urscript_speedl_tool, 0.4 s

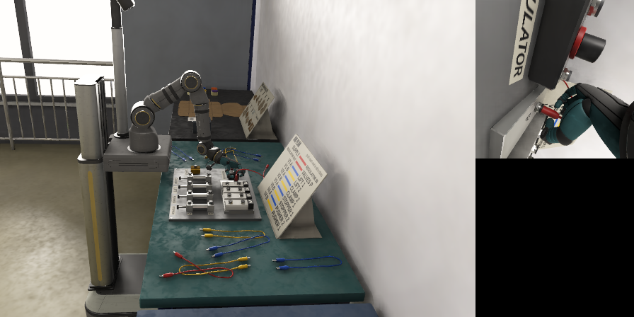R 41 776 1624, 29 46 -84, 95 -6 30, 13, tips 14 21 91, 14 58 91, 5 37 61. Base. Camera 832, 2 39 92, 100 -6 0

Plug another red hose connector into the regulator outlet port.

speedl(in_tool([-0.022, 0.001, -0.064, 0.00, 0.00, 0.00]), a=5)
rq_move(214)
set_thumb([0.000, 0.000, 0.000])
set_index([0.000, 0.000, 0.000])
set_middle([0.000, 0.000, 0.003])
set_base([0.000, 0.000, 0.000])
